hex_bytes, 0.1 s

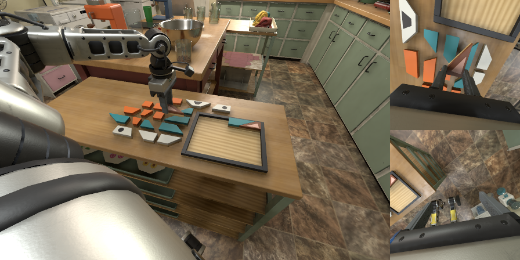R 460 122 113, 0 100 0, 78 0 -63, 110. L -100 344 455, 1 100 0, -25 0 -97, 36. Base. Head 39 46. Camera 436, 0 72 70, 100 0 0

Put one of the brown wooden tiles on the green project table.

8008008008008008000006E185F80C800800800C09800800800800800
